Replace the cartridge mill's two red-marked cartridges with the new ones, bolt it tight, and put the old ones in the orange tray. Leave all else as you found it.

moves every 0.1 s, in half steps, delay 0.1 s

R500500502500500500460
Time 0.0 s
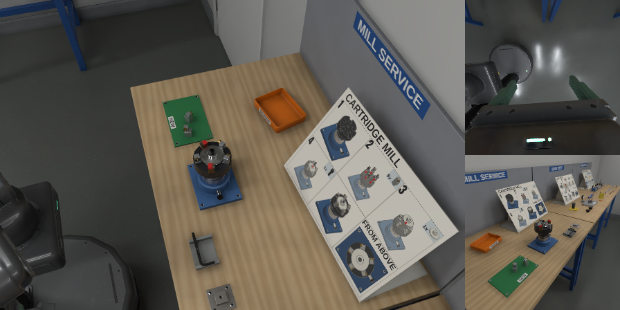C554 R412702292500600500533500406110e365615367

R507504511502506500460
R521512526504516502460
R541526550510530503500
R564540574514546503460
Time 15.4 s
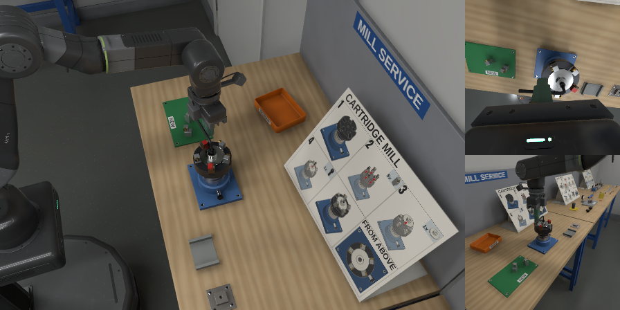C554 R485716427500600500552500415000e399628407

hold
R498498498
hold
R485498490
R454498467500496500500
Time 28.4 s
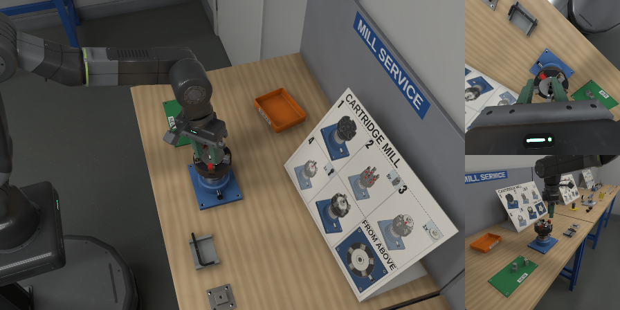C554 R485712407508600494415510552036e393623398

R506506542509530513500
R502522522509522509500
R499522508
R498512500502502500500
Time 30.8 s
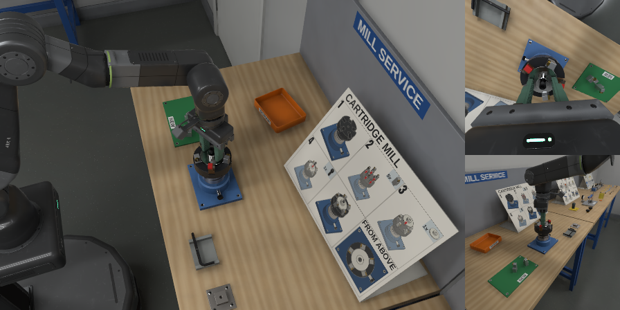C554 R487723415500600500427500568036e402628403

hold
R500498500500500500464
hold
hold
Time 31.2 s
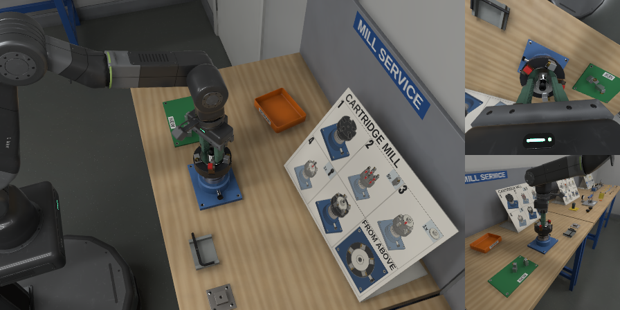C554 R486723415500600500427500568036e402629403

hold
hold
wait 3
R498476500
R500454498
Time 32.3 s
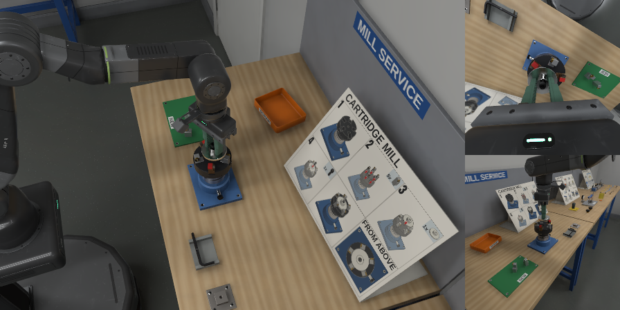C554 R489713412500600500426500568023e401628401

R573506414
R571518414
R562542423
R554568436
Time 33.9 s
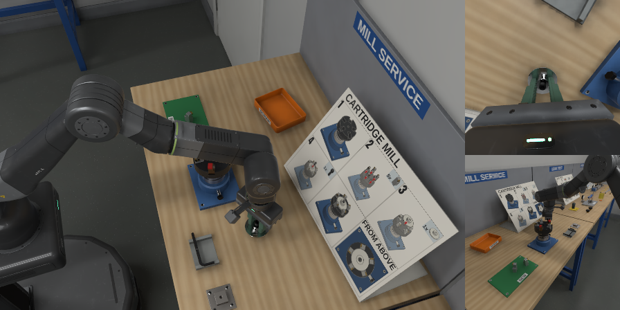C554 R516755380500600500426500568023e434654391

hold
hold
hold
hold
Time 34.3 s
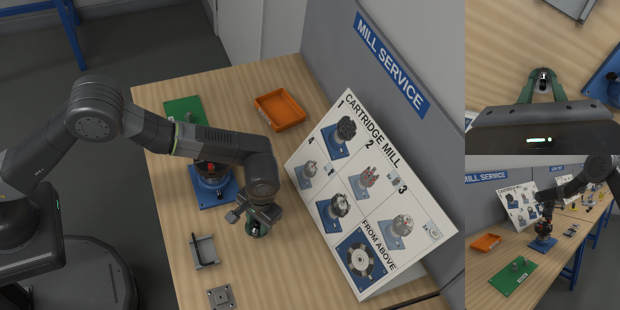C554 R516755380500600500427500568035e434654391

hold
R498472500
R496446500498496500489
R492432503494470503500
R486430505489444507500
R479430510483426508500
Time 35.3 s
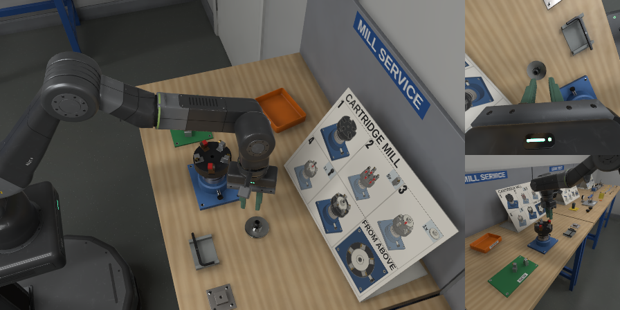C554 R510732383500599484400501506024e423643396

R446460540479416494500
R444462542483416492500
R444462542485416488500
R446462544486416485500
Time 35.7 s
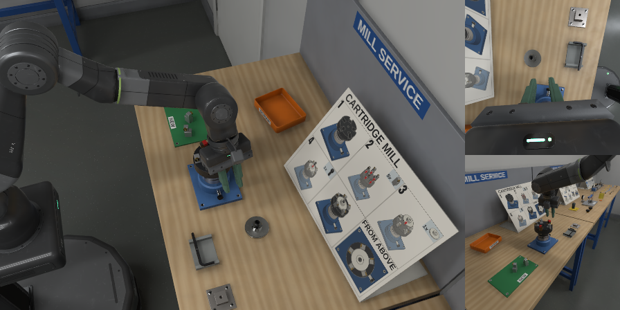C554 R497722393521594474421501438024e399626400

R449462546488418483500
R454472541490422483500
R462488536494426485500
R476506525497438486500
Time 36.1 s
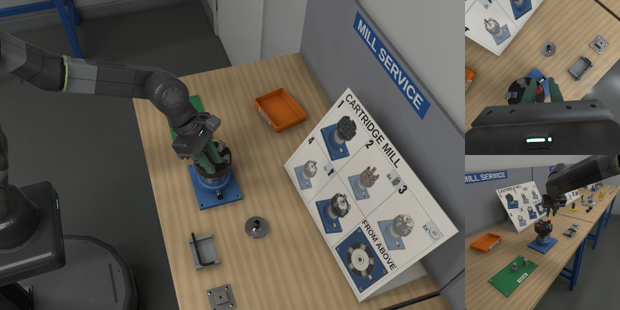C554 R488716401543589484464500407024e384619398

R491520513499454488500
R496530504499476494500
R498530500
R498524500
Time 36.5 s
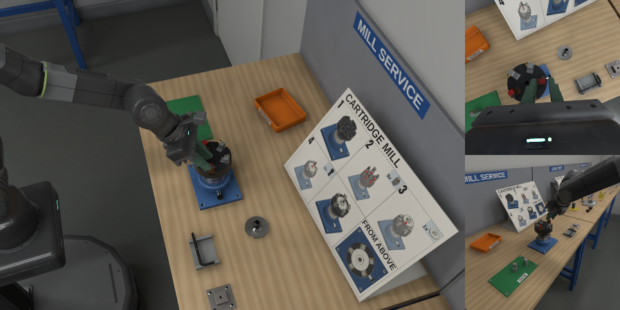C554 R485719405553585499499500400024e379618395

R498516500500500500475
R498506500
hold
hold
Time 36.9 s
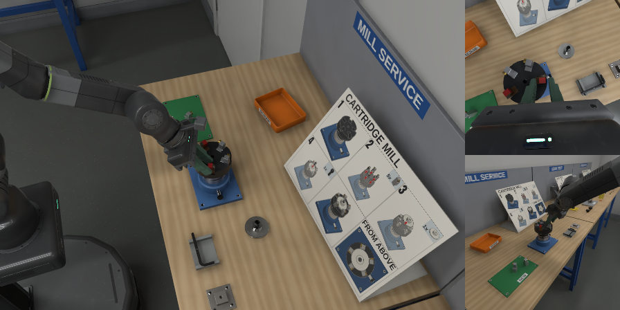C554 R485723405553585499499500400024e381618396

hold
hold
hold
hold
R500472500
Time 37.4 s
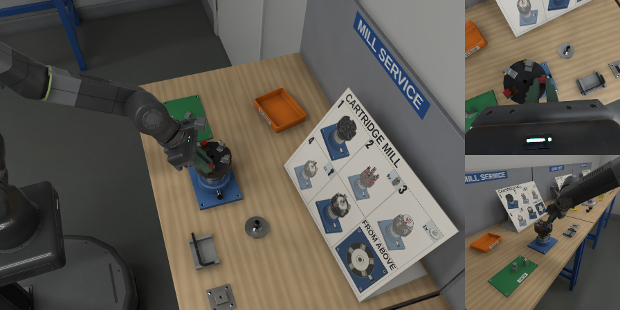C554 R485723405553585499499500400012e381618396

R500444502
R510424519502496500500
R527422541502492500500
R548444571500490500500
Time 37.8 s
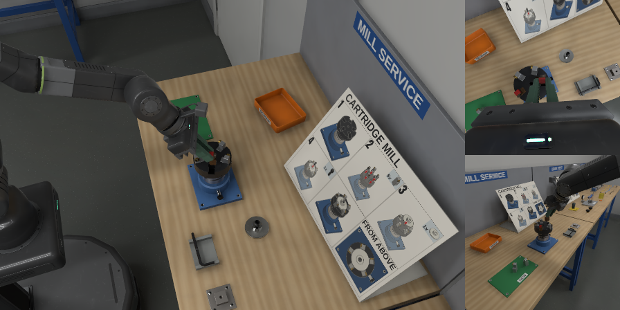C554 R487711408553585501501501400012e377617395

R565474598500488500500
R572494611500488500500
R572498611500488498500
R572498611500490498500
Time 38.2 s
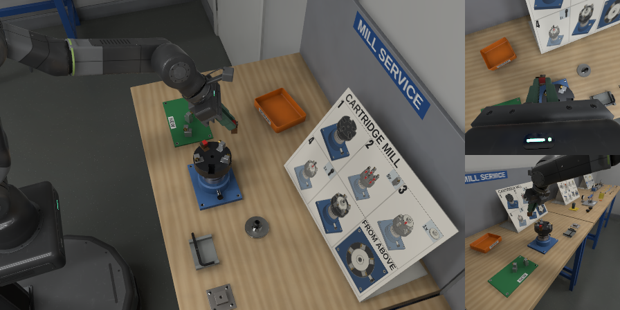C554 R503706432552585505510500401012e390623405

R572498611502490498500
R572500609502490498500
R570504607502488498500
R565526604500488500500
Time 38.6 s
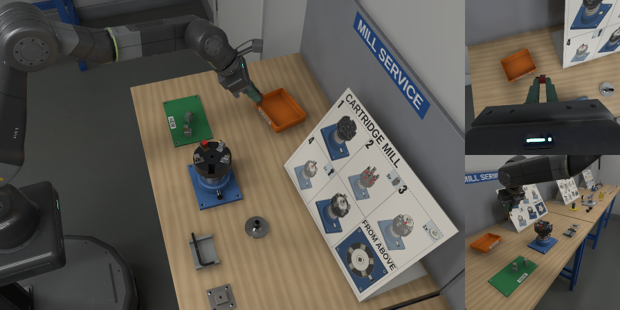C554 R520707456552585510518500402012e405635418

R560554592500488500500
R548584571502488498500
R531598549502488498500
R519594530502490498500
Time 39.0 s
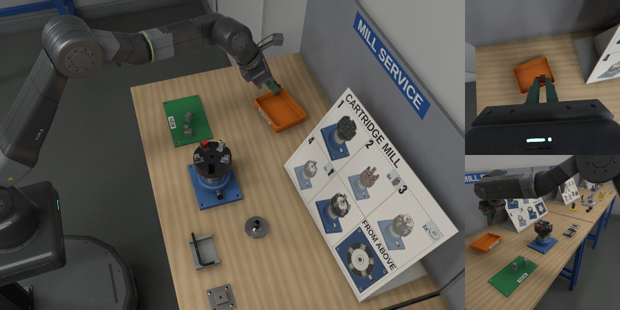C554 R530724472551585514527500404012e418651430

R512578519502494500500
R507552511500496500500
R503530506
R500512500
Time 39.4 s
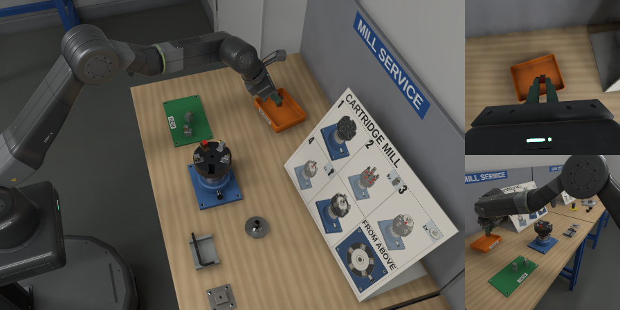C554 R533736476550585516530500405012e422657432

hold
hold
R498498498
R498500500
R492514503
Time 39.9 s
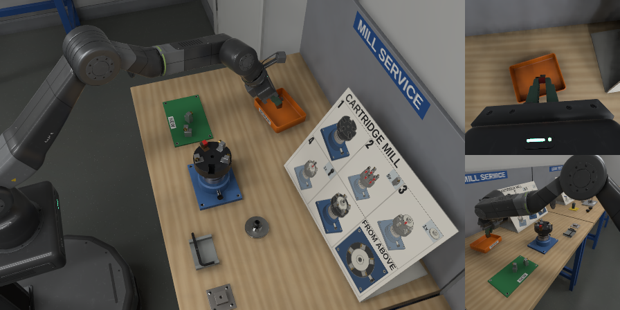C554 R533737476550585516530500405012e422658433

R486528503
R486538503500498498500
R488538503
R492532503
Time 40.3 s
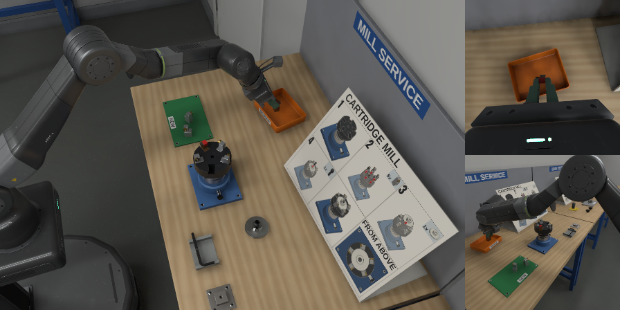C554 R531744477551585516530500405012e422659434

R496524500502500500514
R498512498500500500513
R500502498500500500500
hold
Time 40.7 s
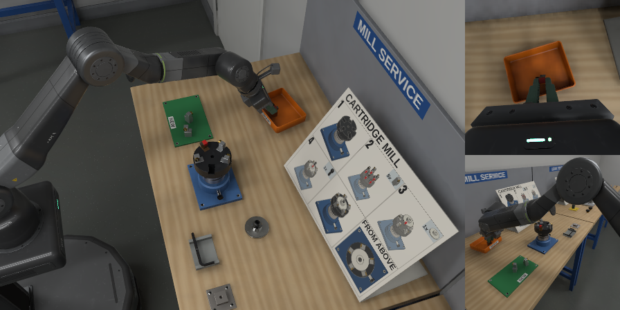C554 R530749477551585516530500405012e423660435

hold
hold
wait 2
R498484498
R494468497500498502500
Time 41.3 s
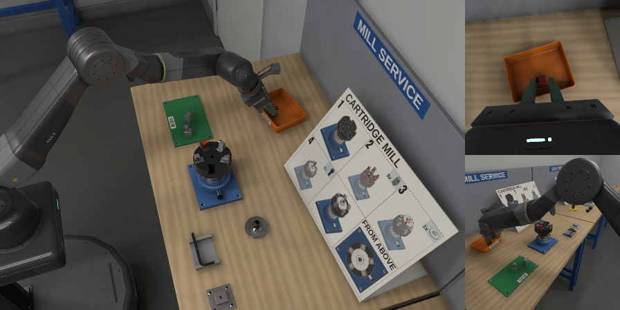C554 R530748477551585516530500405025e423660435

R473454495497490508500
R449452493494482517500
R414464489490478523500
R386482484489474525500
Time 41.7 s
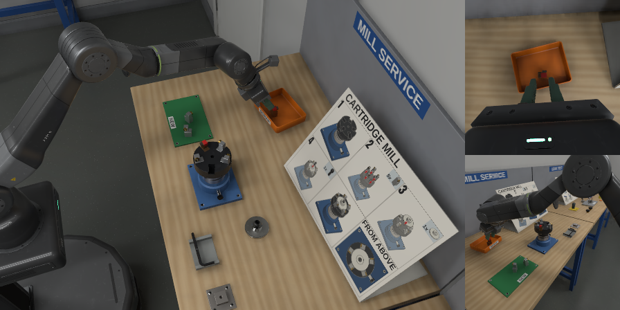C554 R525740477544588518537500407025e420654432

R371488481487472526500
R369488480485474526500
R371490479484474524500
R373490479482472524500
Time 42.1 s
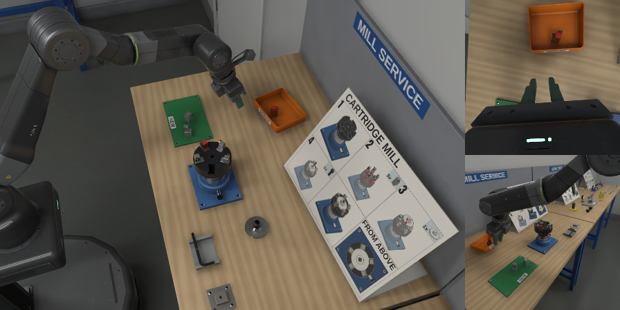C554 R495737473522596515556500417025e405639428

R379490479482474522500
R391496479484476520500
R420514484484480518500
R451532489485482514500
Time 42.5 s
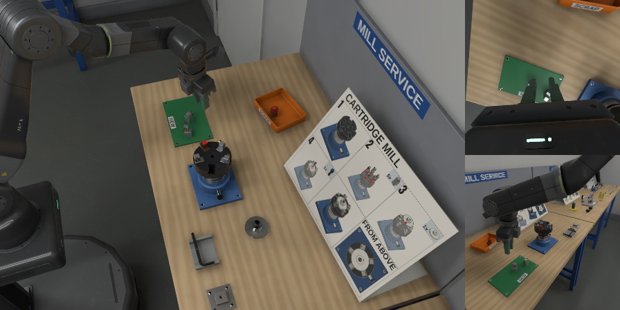C554 R471736469506600506571500430025e397633427

R477536494491490509500
R491524495
R498510496
hold
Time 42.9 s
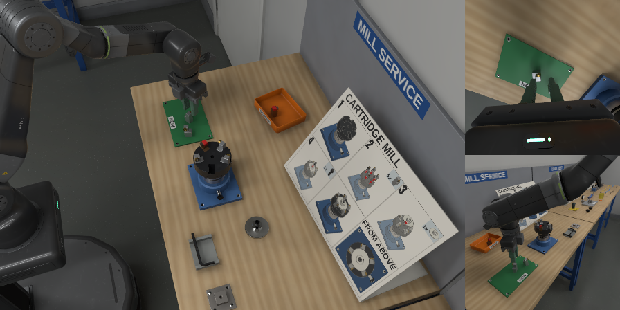C554 R467742468500600500575500434025e398635429

hold
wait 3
R492482501
R488470503
R486484503
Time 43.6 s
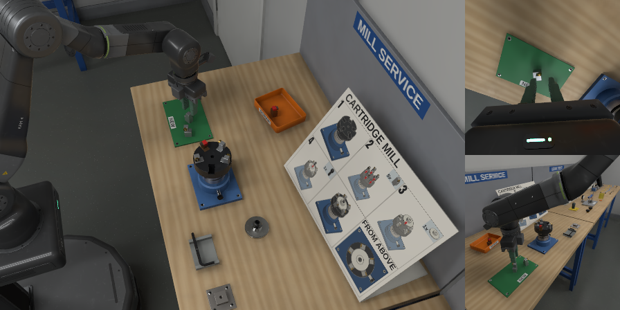C554 R466739469500600500575500434025e397634428

R488506501500502500500
R492516501
R496516500
R498510498
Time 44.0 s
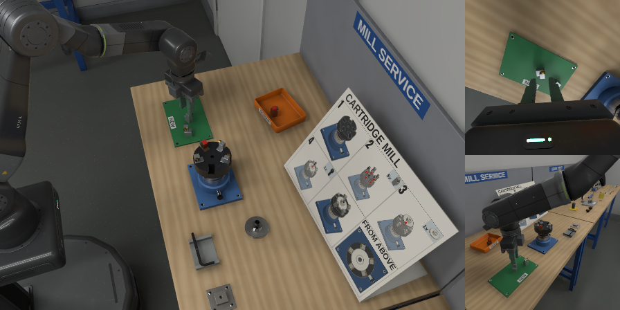C554 R465742470500600500574500433025e397635429

hold
hold
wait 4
R500514498
R500528498
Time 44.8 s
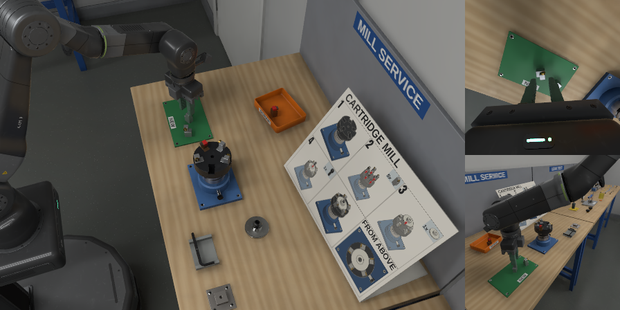C554 R465742470500600500574500433025e397635429

R500532498
R498524498
R498512498
hold
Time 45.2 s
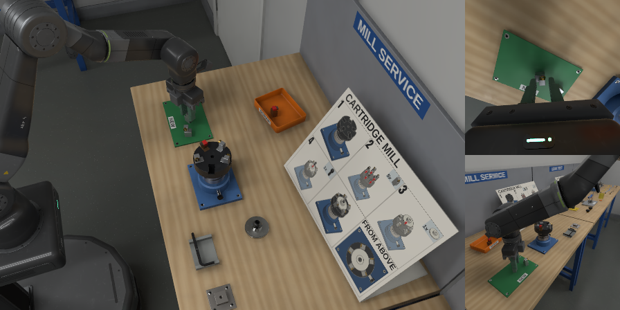C554 R465749470500600500574500433025e399637431

hold
R500498498500500498475
hold
hold
R498500498
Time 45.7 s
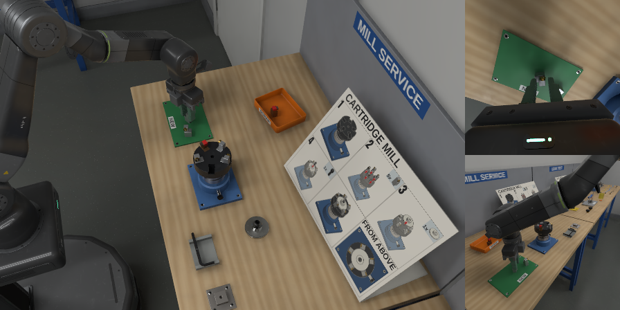C554 R465749470501600500574500433013e399637431

R498500498
hold
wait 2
R498490498
R500474496
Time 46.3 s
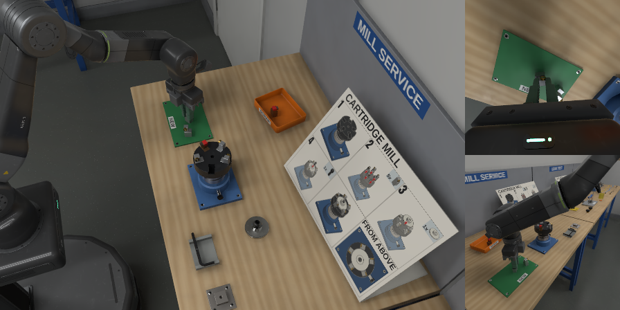C554 R465749470501600500574499433012e398637431

R503440488500510500500
R506406477500522500500
R512386463500532500500
R516384444500536502500
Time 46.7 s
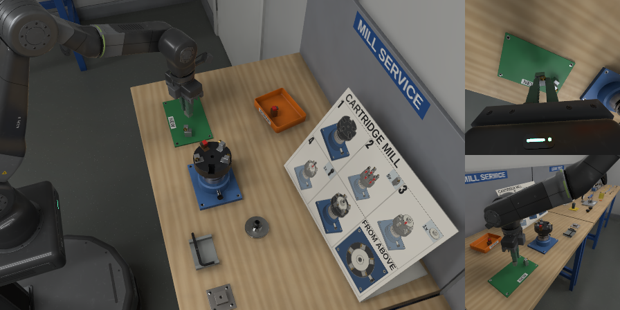C554 R465737467501600500569499428012e395633426

R526402419500538502500
R533426398500538500500
R538452381498538500500
R539468373498536500500
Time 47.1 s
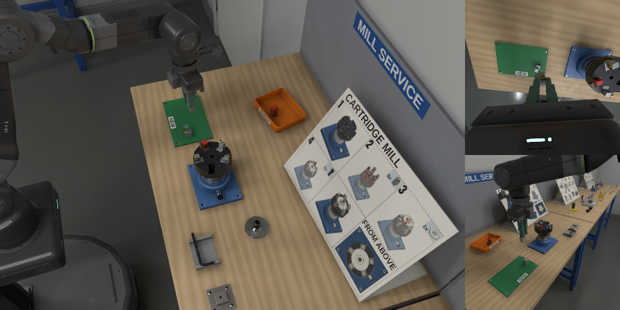C554 R471716451500600500546500411012e391626415

R541476371500534500500
R539478373500534500500
R538478379498532500500
R533484392498528498500
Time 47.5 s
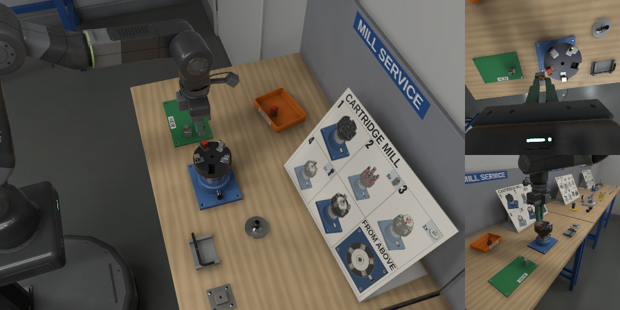C554 R480710420500600500518500402012e394624402

R524506421498526498500
R515530452500522500500
R508540479500514500500
R501534494
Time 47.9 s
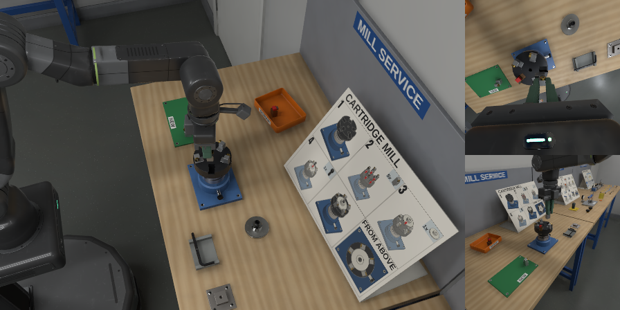C554 R485712406500600500501500400012e397625398

R496518498
R496506500
hold
hold
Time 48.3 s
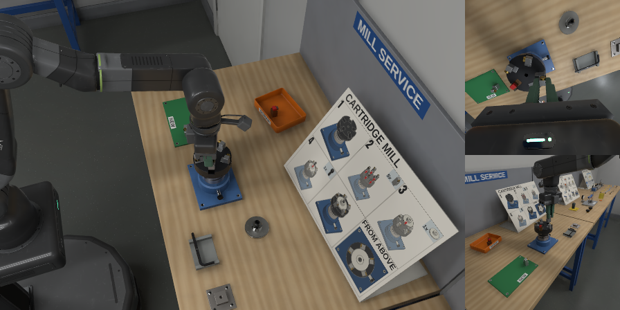C554 R485717405500600500499500400012e398626398

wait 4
R498500500
R496504500500500498500
R496506500
R498506498
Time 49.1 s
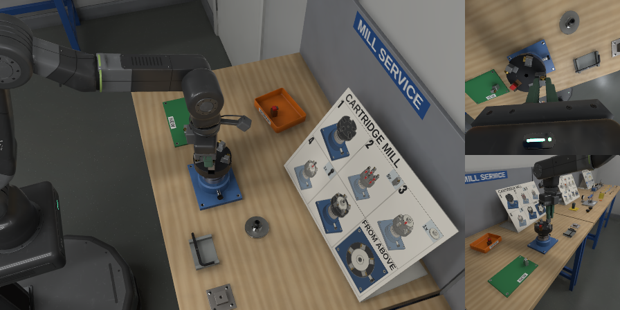C554 R485718405501600500499500400012e398626398

R498506498
R498508500
R498508500
R498510500
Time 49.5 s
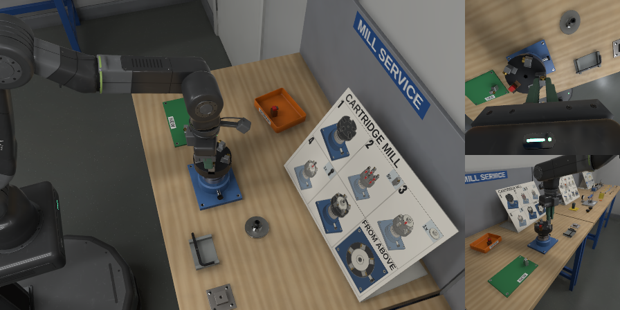C554 R485720405501600500499500400012e399626398

R498510500
R498508500
R498508500
R498508498
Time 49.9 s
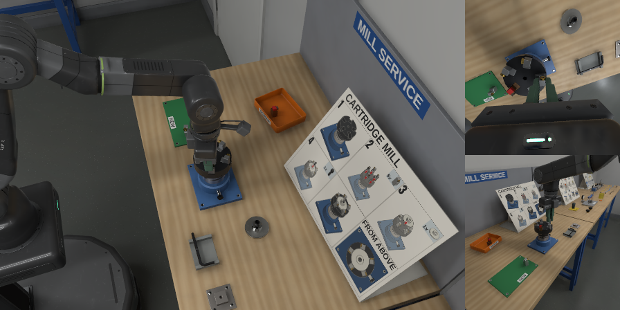C554 R485722405501600500499500400012e400626399

R498508498
R498506500
R498504500
hold
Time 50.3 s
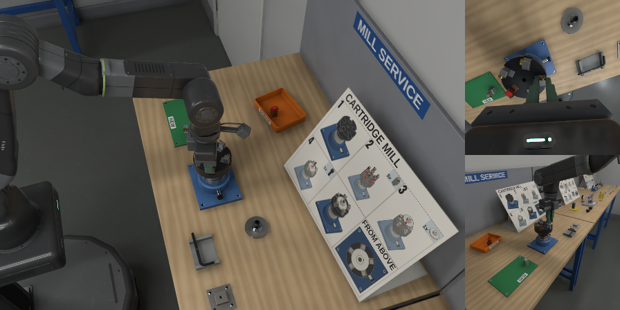C554 R485724405501600500499500400012e400627399

hold
R498500500500500500514
R498500500500500500513
hold
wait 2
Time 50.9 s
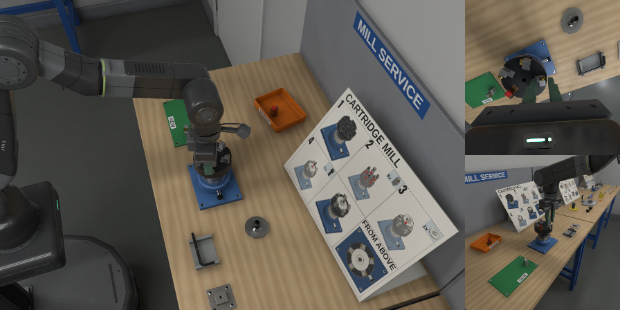C554 R485724405501600500499500400026e401627399

hold
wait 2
R498484498
R496468502500494502500
R492454523499474510500
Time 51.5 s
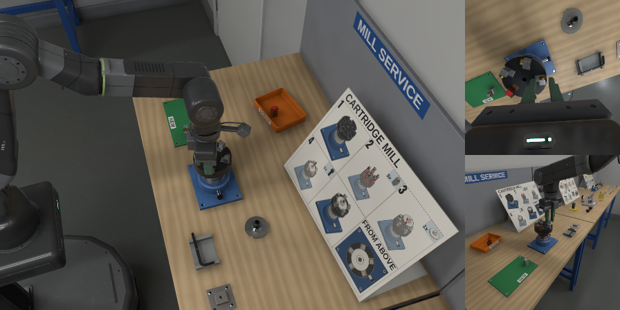C554 R485722405501600500500500400025e400627399

R489450547496452523500
R485466572493440527500
R485490584491438527500
R487514566490446523500
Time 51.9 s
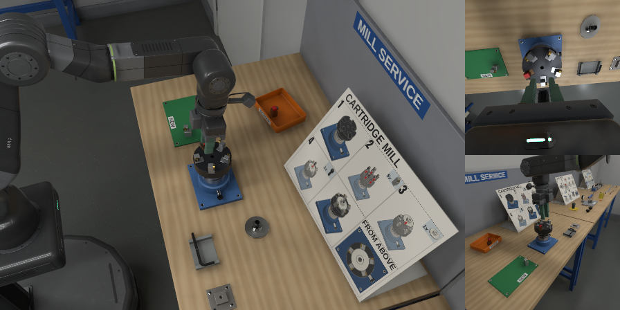C554 R483714419484598492540499409025e405631407

R491532533492456519500
R495536511495476511500
R496532500
R496524498
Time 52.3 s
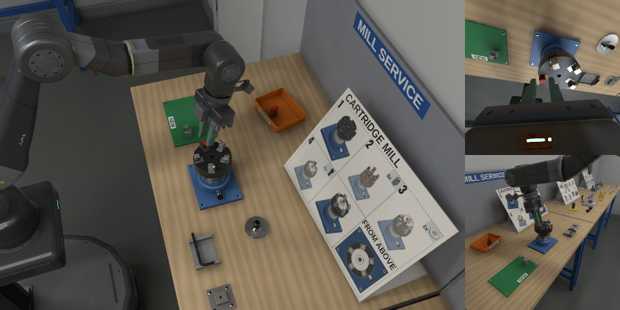C554 R482721424478596484558500419025e409635412

R498516498500500500475
R500508500
hold
hold
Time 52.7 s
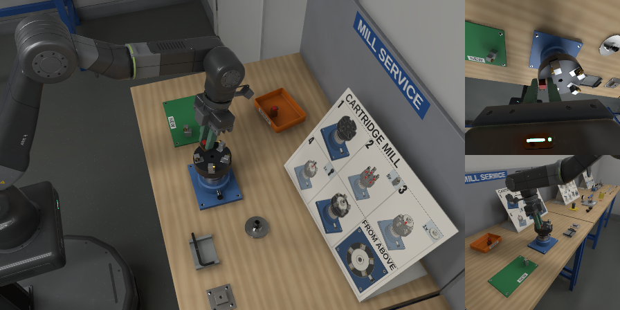C554 R482724424477596484558500419012e410636413

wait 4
R498472498
R498446502500494500500
R505444514498468500500
R514462533496438500500
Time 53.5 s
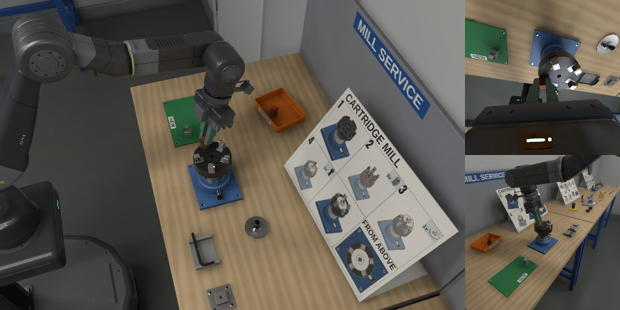C554 R482717424478596483562500421012e408635413

R527494562492418501500
R541520582492410499500
R557536586492408497500
R572536577494406497500
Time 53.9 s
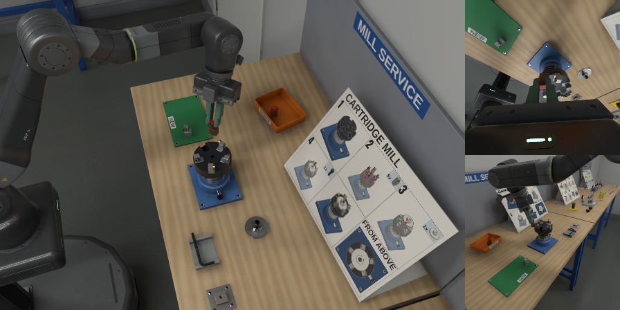C554 R490717438493595468596497472012e411642425

R587538565493406495500
R597538560495406492500
R601538560497406492500
R601538560497408492500
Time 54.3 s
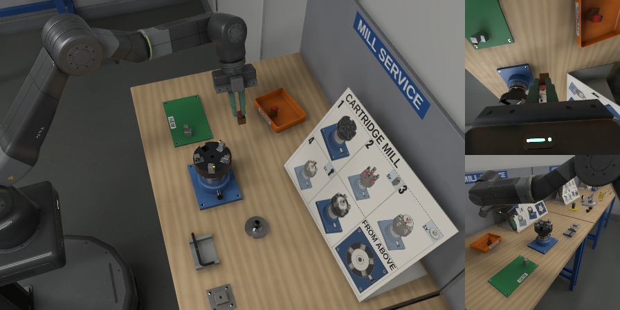C554 R509726453519593468591495541012e417653433

R599538560499410490500
R593534559501412490500
R577528548503426492500
R562522538503442494500
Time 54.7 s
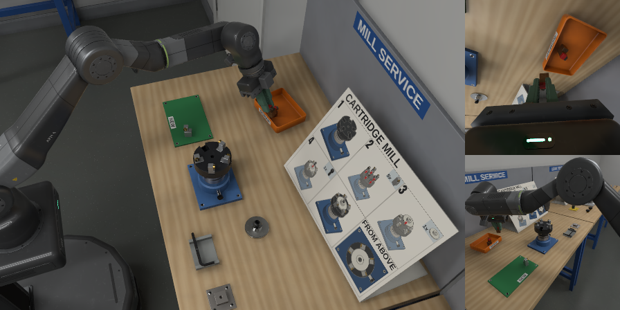C554 R527733465538591484552493585012e423661436

R543514526502460496500
R524508516502476496500
R511500505502488498500
hold
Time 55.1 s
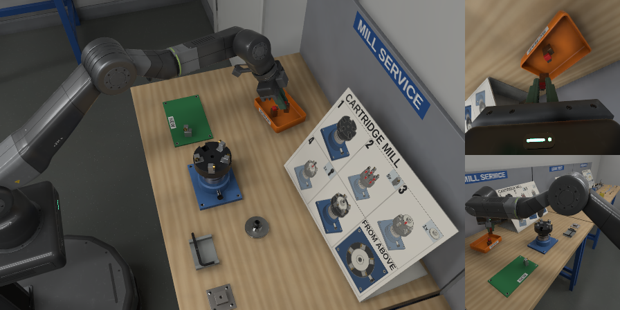C554 R538737472544590499521491597012e428669436

hold
hold
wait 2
R500498496
hold
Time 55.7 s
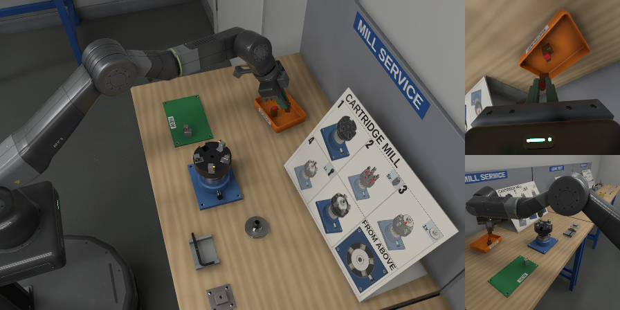C554 R538737472544590499520491597012e429669436

hold
hold
R496514500
R496530502
R498540502
